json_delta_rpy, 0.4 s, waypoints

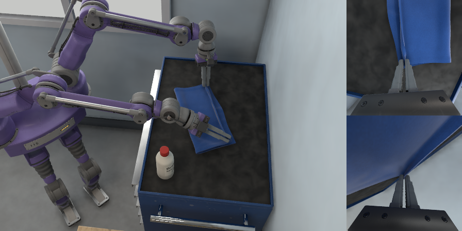R 624 482 39, 68 57 -45, -22 76 61, 5. L 364 611 29, 18 -9 -98, -42 -91 1, 4. Camera 1086 -127 1134, -48 38 -79, 62 78 0

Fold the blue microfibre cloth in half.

{"right": {"position": {"x": 0.3, "y": 1.4, "z": -2.2}, "rotation": {"roll": 0.1, "pitch": 0.1, "yaw": 0.0}, "grip": 0.17}, "left": {"position": {"x": 0.8, "y": 0.7, "z": -2.5}, "grip": 0.18}}
